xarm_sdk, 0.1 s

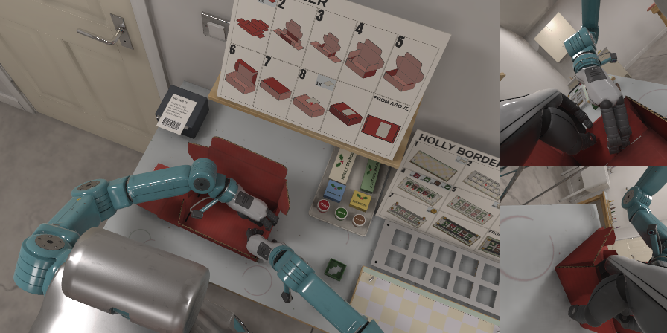R 375 -97 890, 53 3 -85, -5 100 0, 28, tips 15 26 124, 21 70 126, 4 68 126. L 398 -76 942, 2 -38 -92, -4 92 -38, 10, tips 15 -35 124, 21 -60 126, 4 -60 126. Base. Camera 23 -215 2281, 35 17 -92, 44 -90 0
right.set_servo_cartesian([375.3, -97.2, 889.6, 179.9, 32.0, -177.0])
right.set_gripper_position(247)
right.move_thumb(15.0, 26.4, 124.4)
right.move_index(21.2, 70.3, 125.5)
right.move_middle(3.6, 68.4, 125.5)
left.set_servo_cartesian([397.9, -76.5, 941.6, -157.5, 0.5, -177.6])
left.set_gripper_position(86)
left.move_thumb(15.3, -35.3, 124.1)
left.move_index(21.3, -60.2, 126.1)
left.move_middle(4.4, -59.8, 125.8)
base.move(0.0, 0.0, 0.0)

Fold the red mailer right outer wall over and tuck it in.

right.set_servo_cartesian([376.5, -102.2, 887.6, 180.0, 31.8, -177.0])
right.set_gripper_position(122)
right.move_thumb(14.8, 26.5, 124.5)
right.move_index(21.2, 64.3, 124.5)
right.move_middle(4.7, 67.4, 125.5)
left.set_servo_cartesian([397.2, -73.5, 919.8, -160.0, -0.3, -177.9])
left.set_gripper_position(60)
left.move_thumb(15.2, -35.2, 124.2)
left.move_index(20.4, -48.1, 122.8)
left.move_middle(3.9, -66.4, 129.9)
base.move(-0.1, 0.0, 0.0)
